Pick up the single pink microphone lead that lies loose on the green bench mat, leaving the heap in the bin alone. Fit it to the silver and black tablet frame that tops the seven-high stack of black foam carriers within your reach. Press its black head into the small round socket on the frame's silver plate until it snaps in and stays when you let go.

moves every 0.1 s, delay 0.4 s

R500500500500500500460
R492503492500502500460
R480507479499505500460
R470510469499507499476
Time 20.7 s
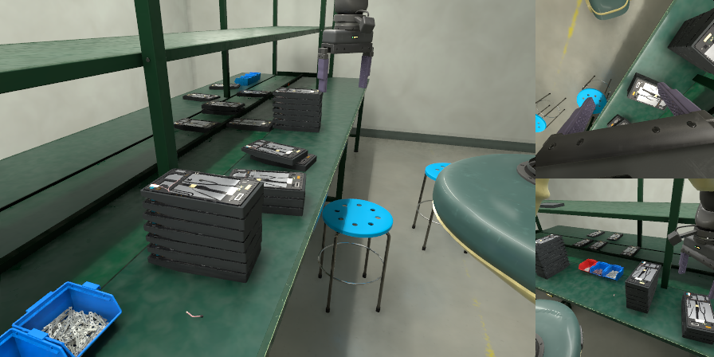C525 R544538461500600500411500454110e583441405

R465511465499508499500
R464512463499508500500
R464513462499509500500
R464513462499509500500
R463512464498508500500
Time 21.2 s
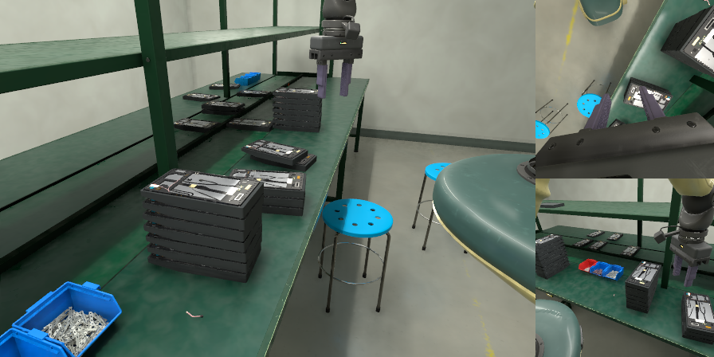C525 R535542452501600499408500462050e579440403

R463513464498508500500
R464513463498509500500
R464513462499509500500
R463512463499509500500
R463513463499508500500
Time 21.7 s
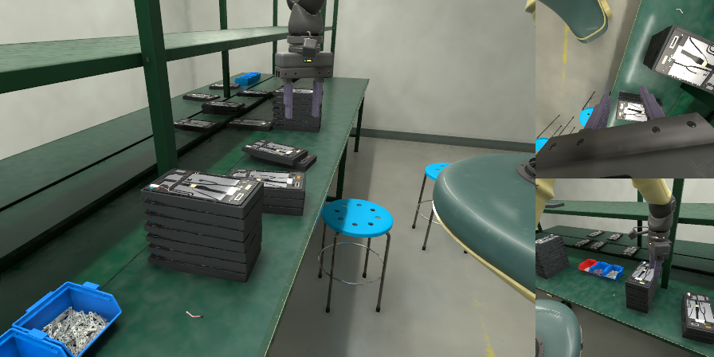C525 R515548431501600496403500477050e567442397

R463513463498508500500
R463512463498509501500
R464511463499509501500
R464512462499509501500
R464514462499508500500
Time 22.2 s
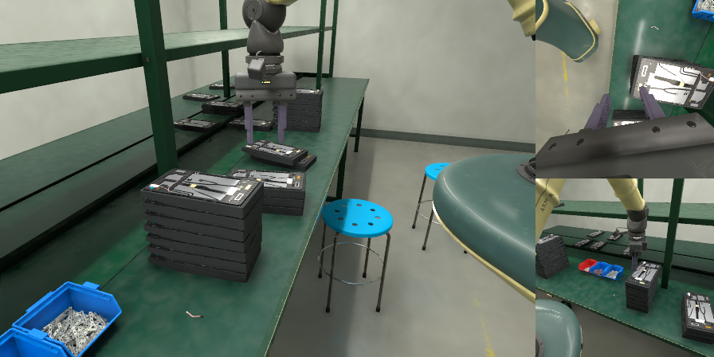C525 R493557409501600493400501495050e550449389

R465518463498508500500
R466522466498509501500
R470530471497508501500
R476540476497507501500
R484547484497506502500
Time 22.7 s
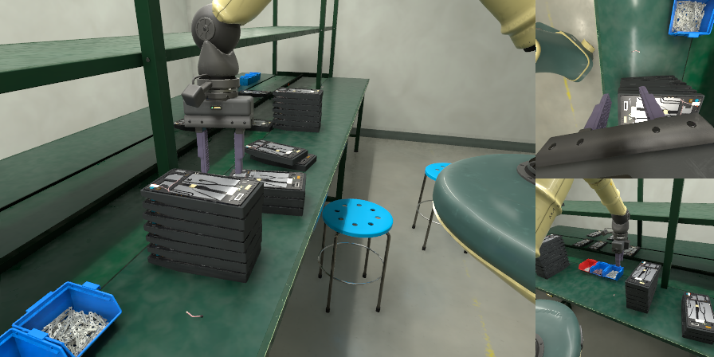C525 R476563390500600491400501510050e538456381

R491550490496506502500
R497551496496505502500
R499552498496503502500
R499553499496502502500
R499553498496502502500
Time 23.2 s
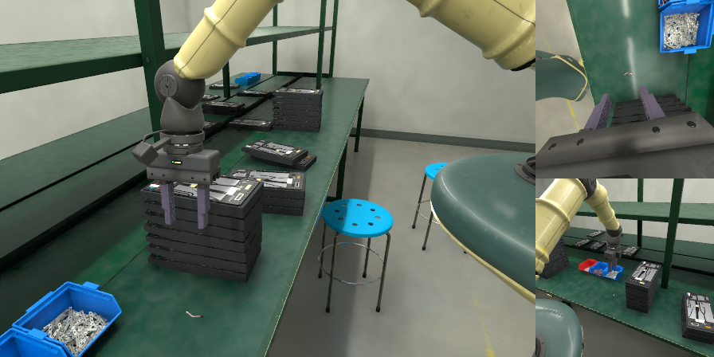C525 R463584378497599486403500524050e524471376

R499551498497503502500
R500548500497503501500
R500539503497503501500e497535516
R500530504498502501500
R500517502499501501500
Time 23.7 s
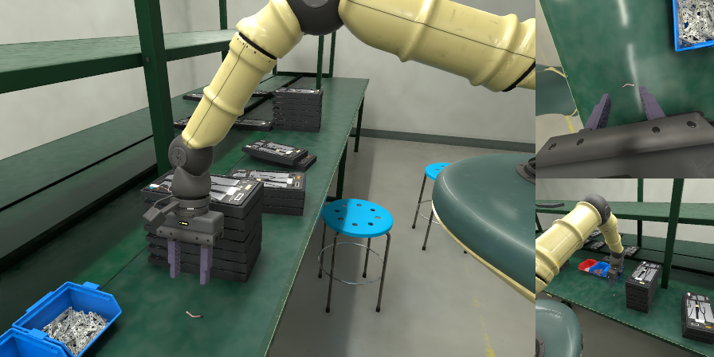C525 R462612376494598479404500529050e516492383

hold
hold
hold
hold
hold
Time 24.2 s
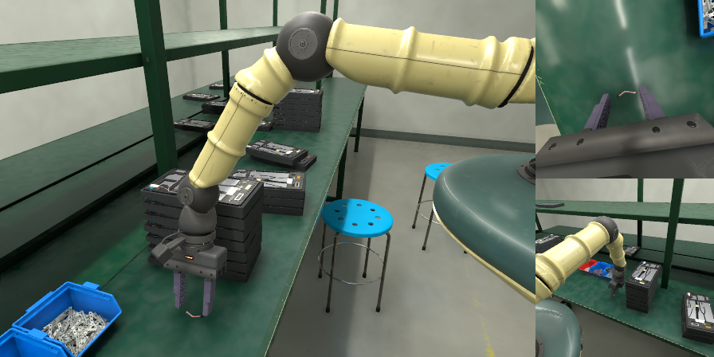C525 R462629376492597476405500533050e514509388

hold
R500499498
R501499497
hold
R500500500
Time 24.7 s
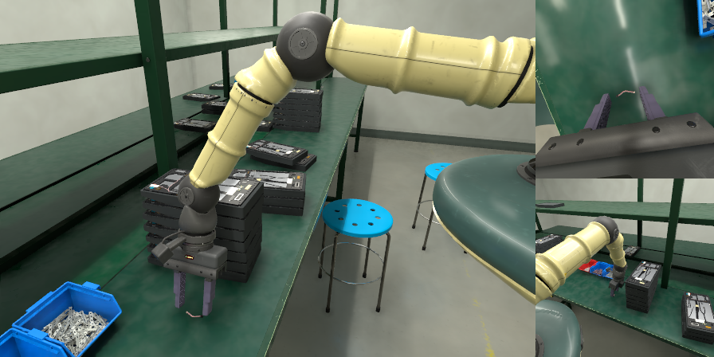C525 R462629377492597476406500533050e514509388

hold
R500500500500500500497
R501502499
R501504497
R500505496
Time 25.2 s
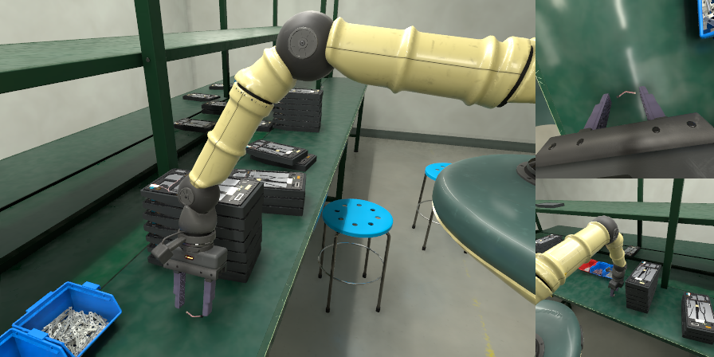C525 R462629376492597476405500533050e514508388

R500504496
R500504498500499500500
R500503500
R499503500500500501503
R500503500
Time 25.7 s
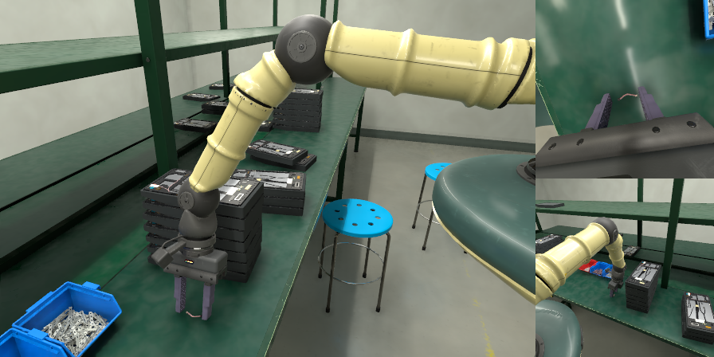C525 R462631375492597476405500533047e513510387

R500503500500500500497
R500503500
R500500500500500500497
hold
hold
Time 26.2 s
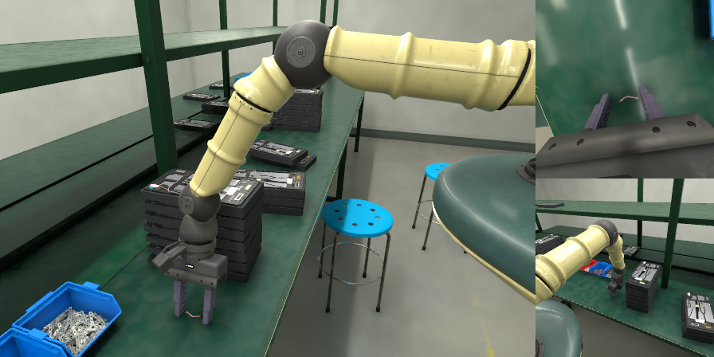C525 R462632375491597475405499532050e513511388

hold
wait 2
R500500500500500500497
hold
R500500500500500500497
hold
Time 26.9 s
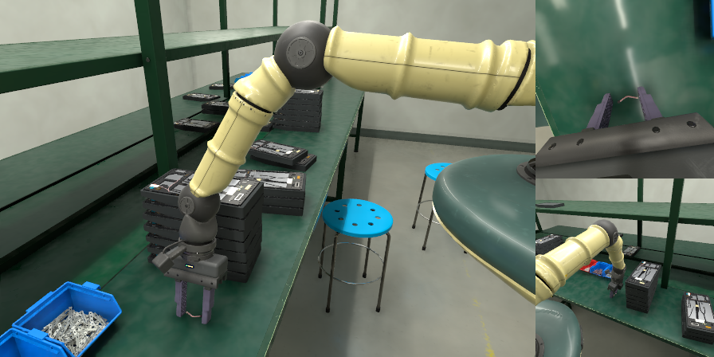C525 R462632375492597475405500532045e513512388

R500500500500500500497
hold
R500500500500500500497
hold
R500498500
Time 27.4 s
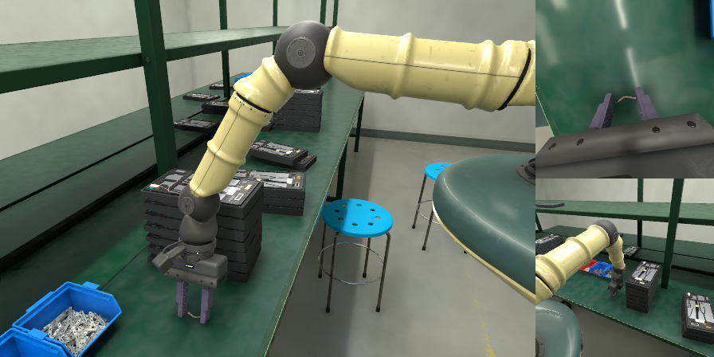C525 R462632375492597475405500532036e513512387

R500495500
R500491499
R500485500
R500484500
R500490500
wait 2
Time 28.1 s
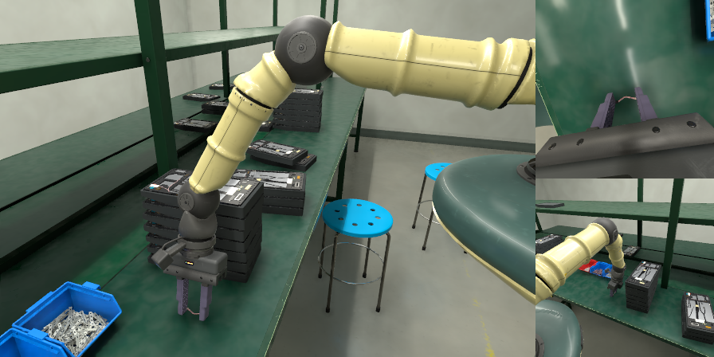C525 R462630375492597475405500532036e513510387

hold
hold
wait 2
R500500501
hold
hold
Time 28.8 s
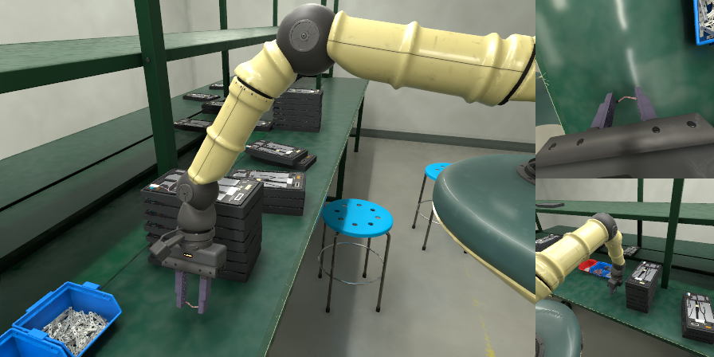C525 R462626375492597475405500532036e514506387

hold
R501482499501504500500
R500465500501508499500
R499453501502511499500
R499451500502512499500
R498449501502512499500
R499448501502512499500
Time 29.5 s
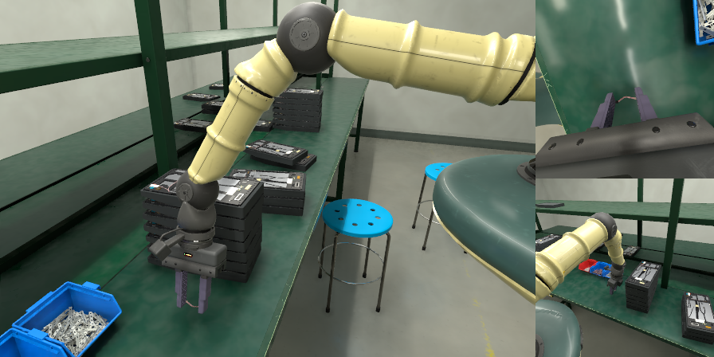C525 R462624374491597476406500534036e514504386

R499448500502513498500
R499449501502513498500
R498453507501515499500
R498459515501517499500
R497469522501518499500
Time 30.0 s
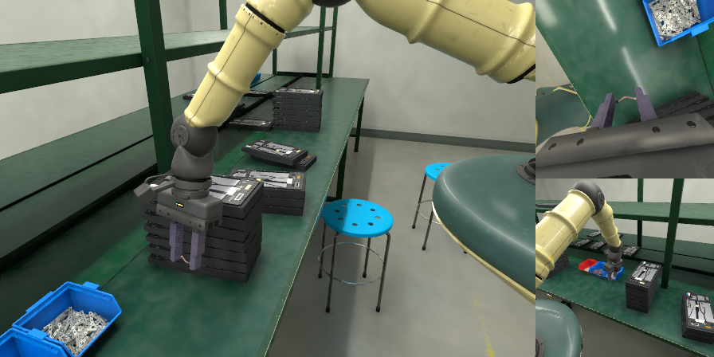C525 R461597375488598482416499554036e520480379

R496479526501518500500
R496489531500517501500
R497494534500517501500
R497498535500518501500
R496499536500518502500
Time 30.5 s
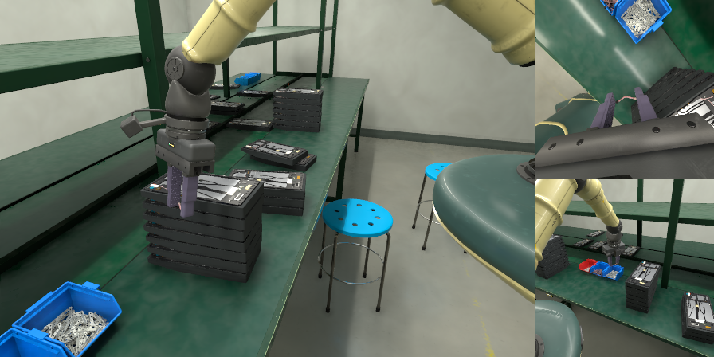C525 R460573383485598489438499578036e528465372

R496501536501518502500
R497501537501518502500
R497501537501518502500
R496501537501518502500
R496502537501518501500
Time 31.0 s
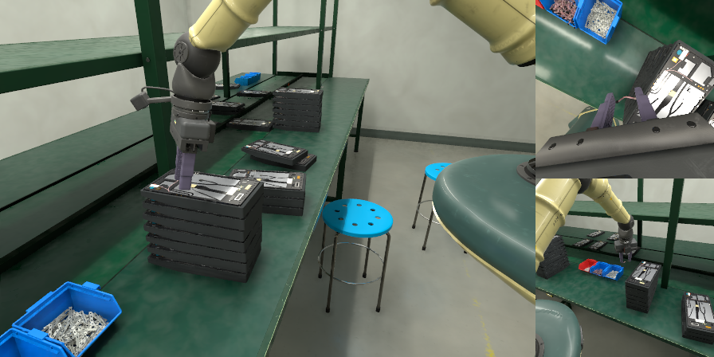C525 R457570399480598494464499593036e527467376

R496501537501518501500
R496501537501518502500
R497502536501517502500
R497508533501516501500
R498515528501514501500
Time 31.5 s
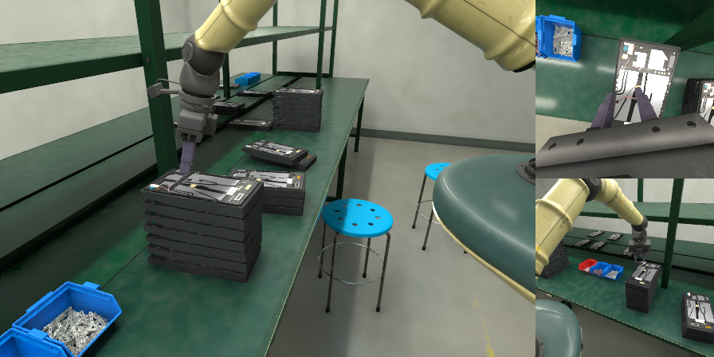C525 R455571420477597503497497600036e525473381

R499519517501509501500
R500518506
R500511500
hold
hold
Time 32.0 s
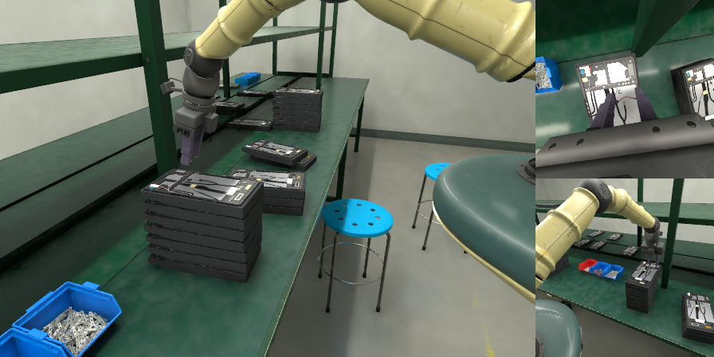C525 R453575438477597511528496596036e521483387

hold
hold
R499503498
R497506497
R497507497
R498505497
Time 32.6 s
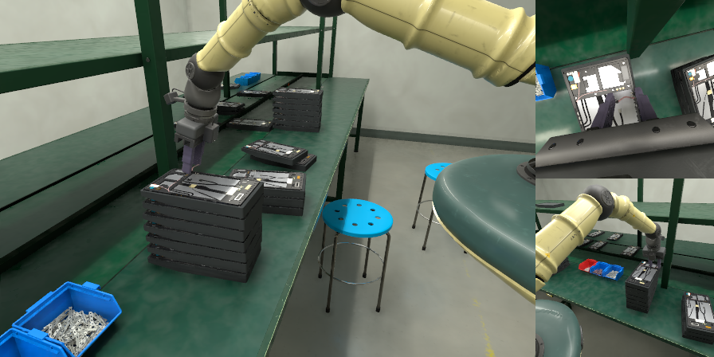C525 R453580439476596512531495595036e520486388

R499502498
hold
hold
R500500500
hold
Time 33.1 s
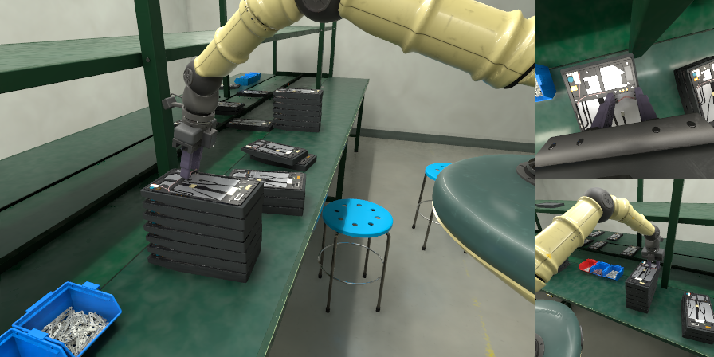C525 R452583438477596512531495595036e519488387

hold
hold
R501500501
hold
hold
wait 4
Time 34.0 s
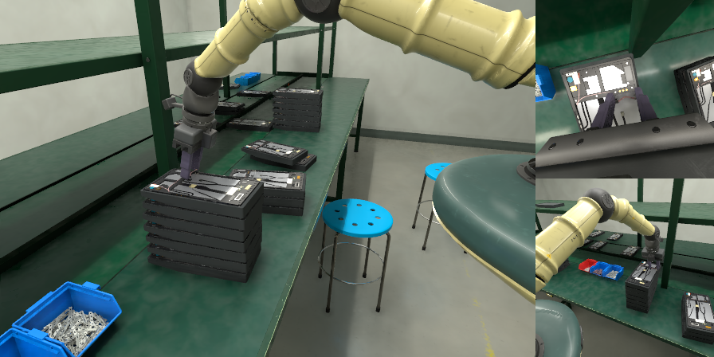C525 R452583438476596512531495595036e519488387

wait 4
R500499500500500500505
hold
hold
R500500500
hold
R500498500
R500496500
R500494500
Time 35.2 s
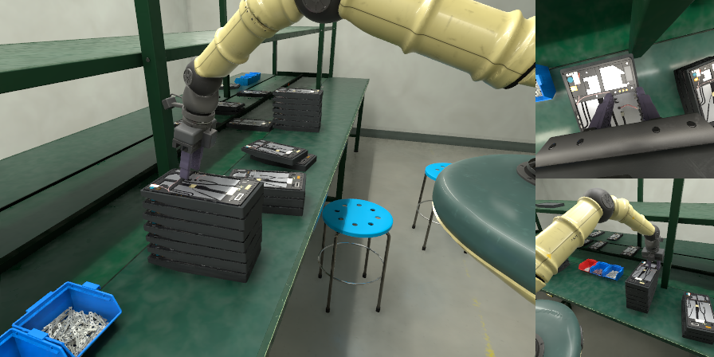C525 R452583438477596512531495595041e519488387

R501493500
R501495500
R500497499
hold
R500499500
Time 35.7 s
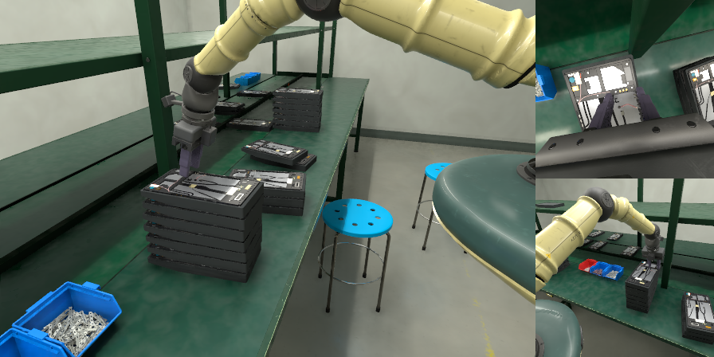C525 R452581438476596512531495595041e519487387

hold
hold
R501500499499492500497
R502500499499485500500
R503499500499483500500
R502500499499482500497
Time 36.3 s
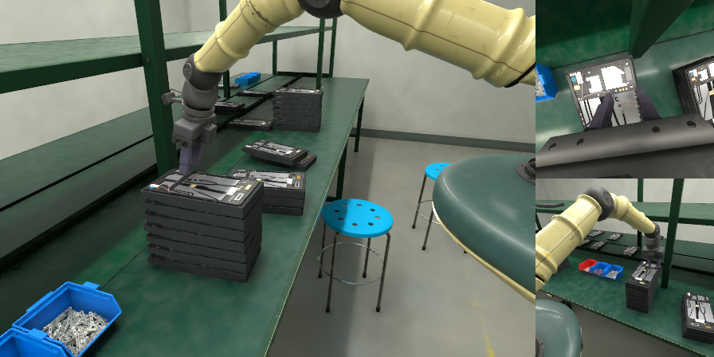C525 R452580438477596512531495595041e520486387

R502500499499482500500
R503501499499482500497
R504501499499482500500
R503501499499483499497
R503501499499483499500
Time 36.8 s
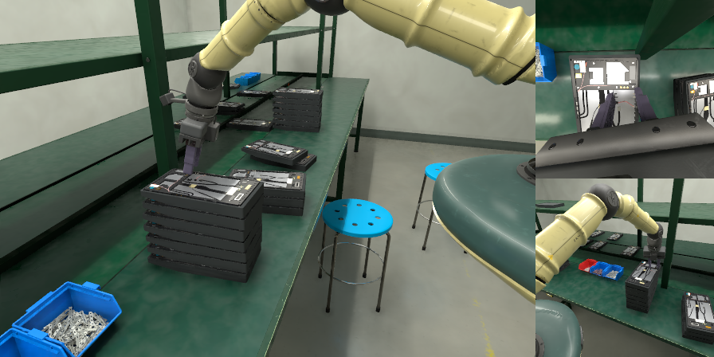C525 R453580438475597505507497600035e522485392

R503502499499483500497
R503502499499482500500
R503502499500482499497
R504502499500483499500
R503502498499484499497
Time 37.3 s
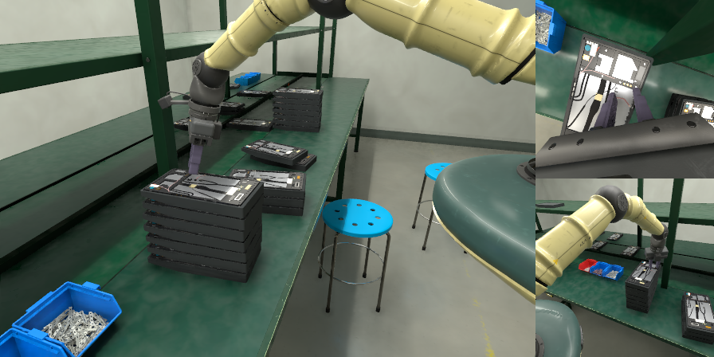C525 R454581437476597495474498596029e525487399

R503501499499490500500
R501500500500497500497
R500500500500500500500
R500500499500500500497
hold
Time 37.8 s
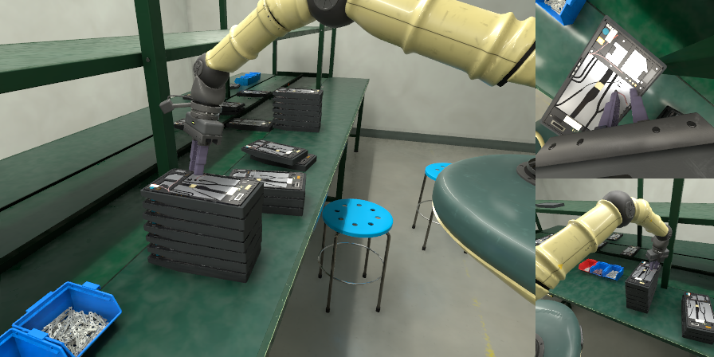C525 R456582437480597487444500583020e526490404

R500499500500500500497
hold
hold
R501502500
R502504499
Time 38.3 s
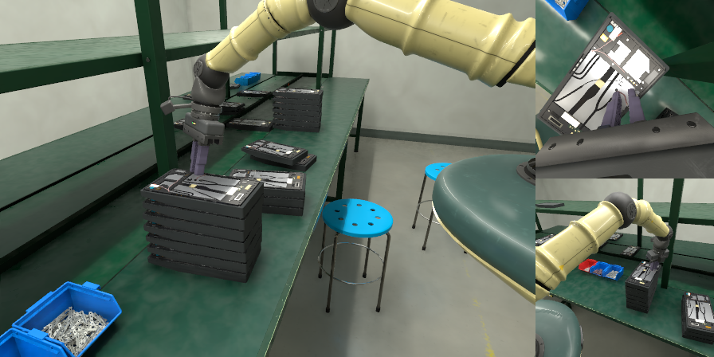C525 R456582437480597486442500581014e526490405

R502504499
R501502500500500500503
R500502500
R500503500500500500497
R500503500
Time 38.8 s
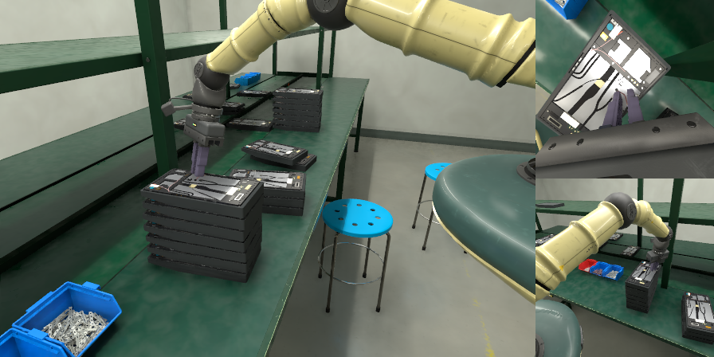C525 R457584436480597486442500581011e526491405

R500499500
hold
hold
hold
hold
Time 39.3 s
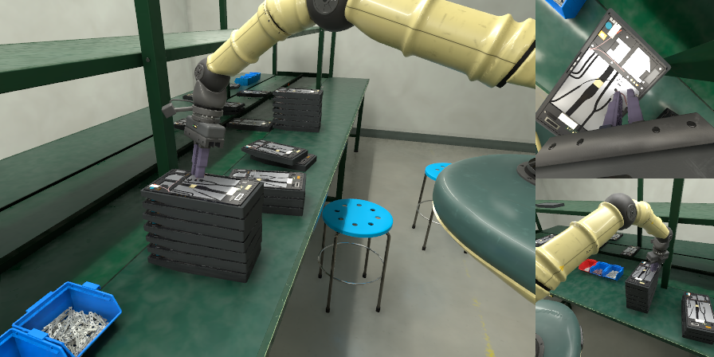C525 R457584437480597486442500581010e526491405

hold
R500500499500500500497
R500500499500500500507
R500500500500500500497
hold
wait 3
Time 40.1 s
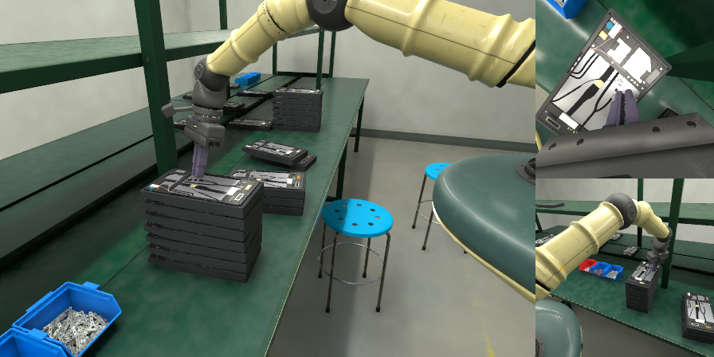C525 R457584436480597486442500581004e526491405

hold
R500498500
R500495499
R500494499
hold
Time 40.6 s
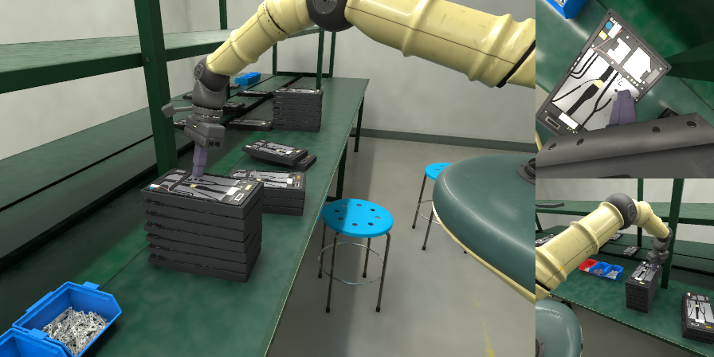C525 R457584437480597486442500581000e526491405

R500498500
hold
hold
R500501500500500501509
hold
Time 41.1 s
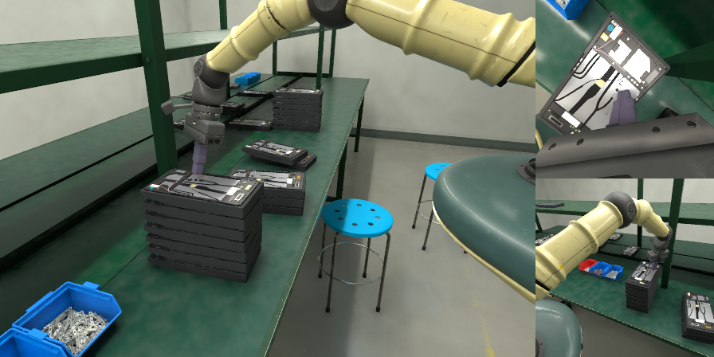C525 R457582436480597486442500581000e526490405

R501501500499499501500
R500501500
hold
R500501500
hold
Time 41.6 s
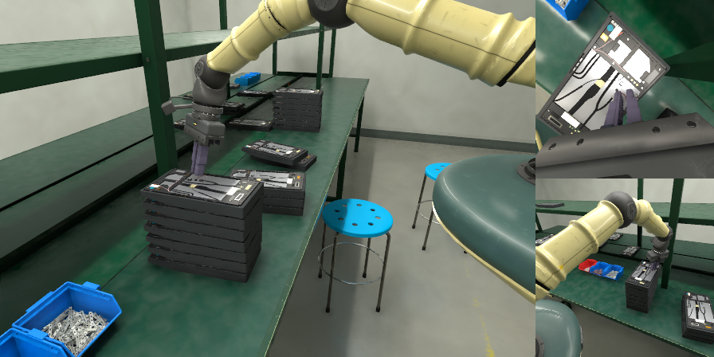C525 R457583436479597486442500581008e527490405

hold
R500499500
hold
hold
hold
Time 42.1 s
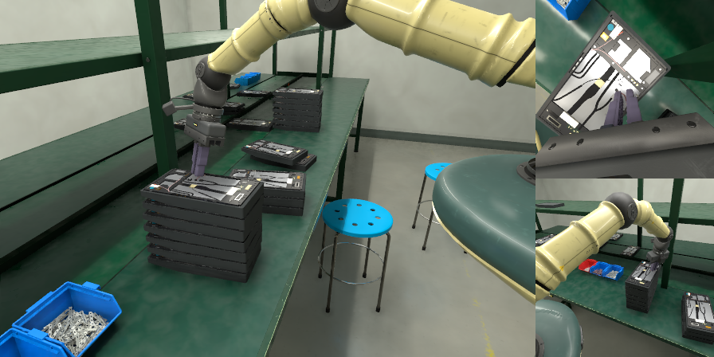C525 R457583437479597485441500581008e527491405

R500500499
R500500498
R500501498
hold
R501502500
R501502500
R500502500
R500501500
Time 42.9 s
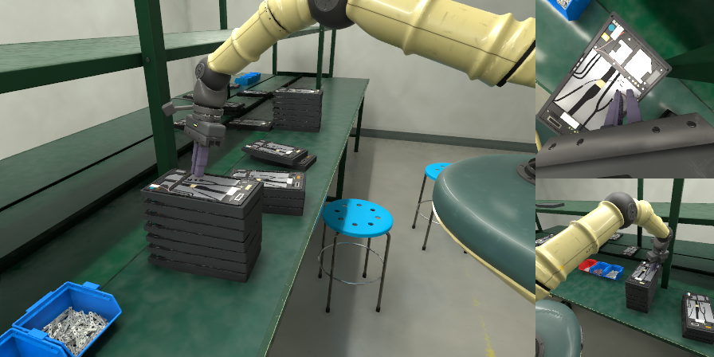C525 R457583436479597485441500581008e527490405

R500501500
R501501500
R501502500
R500502500
R500500500
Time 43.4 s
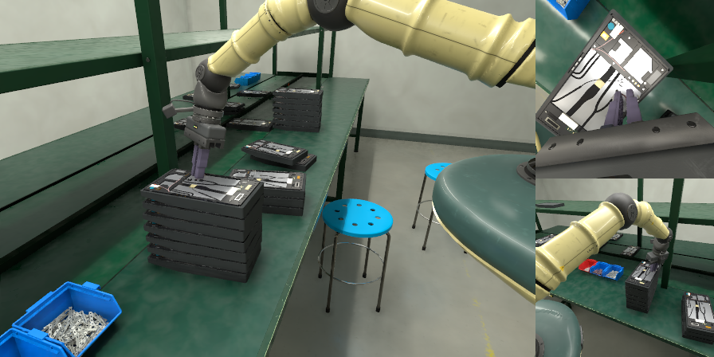C525 R457584436479597485441500581008e527491405

hold
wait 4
R500500500500500500497
hold
hold
hold
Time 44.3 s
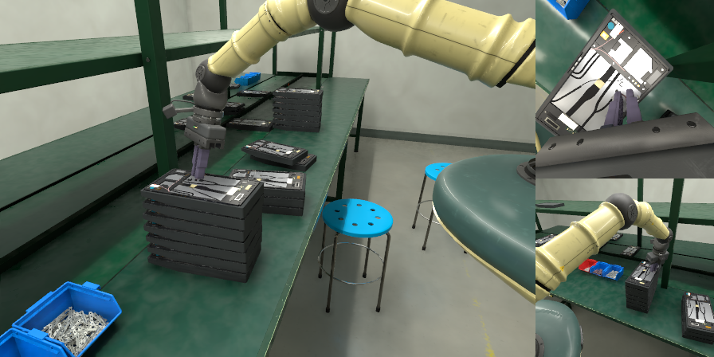C525 R457585436479597485441500581008e527491405

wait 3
R500498499
R500497499
R500495500
R500493500
R500494500
hold
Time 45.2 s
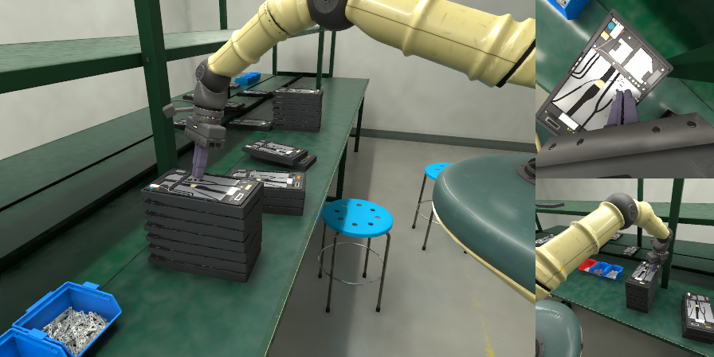C525 R457584436479597485441500581002e527491405

hold
R497499501503495498500
R495499502506489497500
R493500502508487496500
R493501502508487496500
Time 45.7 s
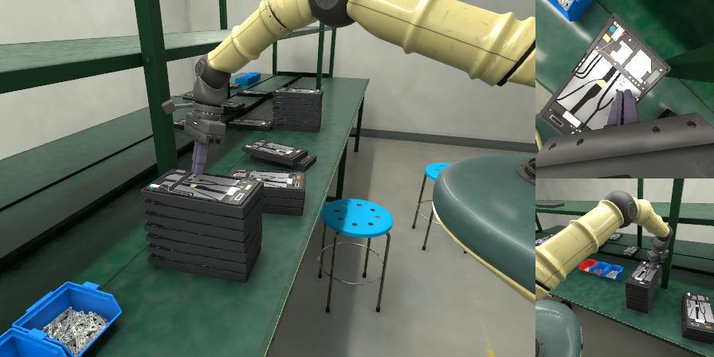C525 R457582436479597485441500581002e527490405

R494500502508487496500
R495501502507489497500
R496500501504494499500
R499500501502498500500
hold
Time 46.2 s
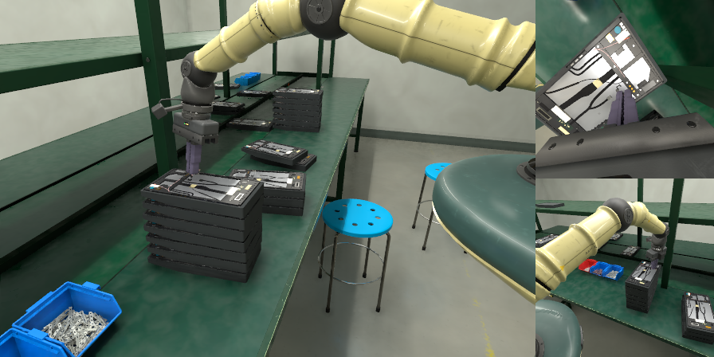C525 R453582437487599493426495567002e523494402

R501499499500500500500
hold
R499500500
hold
hold
